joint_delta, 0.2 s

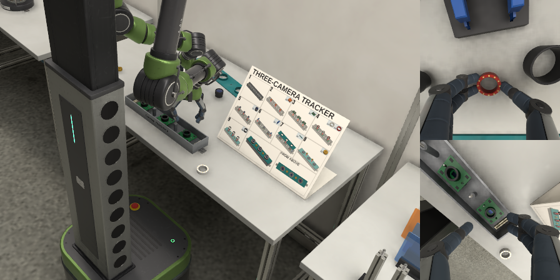R joints -17 -28 110 33 -106 57, 210 -122 102, 0 0 -100, 80 -61 0, 59, tips 0 -39 145, 12 37 147, -12 38 147. L joints -22 5 66 -40 -80 -72, 452 145 16, 0 0 -100, 26 97 0, 35, tips 0 26 145, 12 -26 146, -12 -26 146. Torso joints 816. Base. Camera -754 -1090 1123, 58 51 -63, 70 -71 8

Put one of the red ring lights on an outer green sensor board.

R500500500500500500501t500499500i500501500m500500500 L498487541502476484485t500491498i500507499m500506499 B500500500
